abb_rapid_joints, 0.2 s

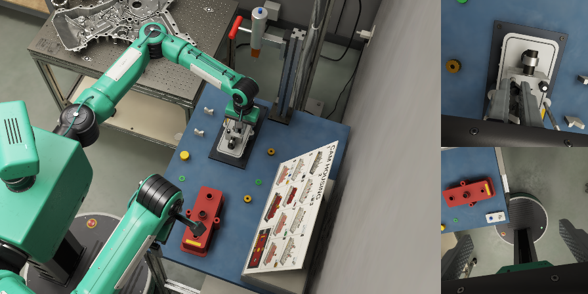R joints 126 15 -80 78 -57 114 -107, 501 -18 524, 0 0 -100, 0 -100 0, 110. L joints 86 82 -86 99 96 -88 -73, 511 531 129, 1 -12 -99, -100 0 -1, 12. Torso joints 632. Base. Camera 747 -351 1672, -16 45 -88, 94 34 1
T_ROB_R: MoveAbsJ [125.9,15.2,-79.6,78.3,-57.4,113.9,-106.5], vmax, fine, tool0;
T_ROB_R: g_MoveTo 110.0;
T_ROB_L: MoveAbsJ [85.9,81.9,-86.0,99.0,95.8,-87.5,-73.1], vmax, fine, tool0;
T_ROB_L: g_MoveTo 12.0;
Set_torso [631.6];
Set_base [0.0,0.0,0.0];

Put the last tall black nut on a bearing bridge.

T_ROB_L: MoveAbsJ [85.9,81.7,-85.9,98.8,95.8,-87.5,-73.1], vmax, fine, tool0;
T_ROB_L: g_MoveTo 0.0;
